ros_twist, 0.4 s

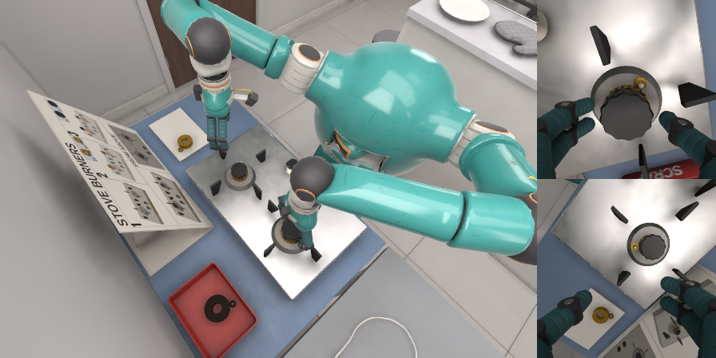R 364 -294 188, 0 0 -100, 88 47 0, 72, tips 0 -45 145, 12 44 146, -12 44 147. L 447 -36 101, 0 0 -100, 61 80 0, 67, tips 0 43 145, 12 -41 146, -12 -41 147. Base. Camera 674 5 721, -43 -23 -88, -54 84 4

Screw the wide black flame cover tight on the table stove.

right_twist: {linear: {x: 0.000, y: 0.000, z: 0.000}, angular: {x: 0.00, y: 0.00, z: 0.00}}
right_gripper: {position: 0.072}
right_thumb: {thumb_x: 0.000, thumb_y: 0.000, thumb_z: 0.000}
right_index: {index_x: 0.000, index_y: 0.000, index_z: 0.000}
right_middle: {middle_x: 0.000, middle_y: 0.000, middle_z: 0.000}
left_twist: {linear: {x: 0.000, y: 0.000, z: 0.000}, angular: {x: 0.00, y: 0.00, z: 0.00}}
left_gripper: {position: 0.050}
left_thumb: {thumb_x: 0.000, thumb_y: -0.030, thumb_z: 0.000}
left_index: {index_x: 0.000, index_y: 0.031, index_z: 0.000}
left_middle: {middle_x: 0.000, middle_y: 0.032, middle_z: 0.000}
cmd_vel: {linear: {x: 0.000, y: 0.000}, angular: {z: 0.000}}
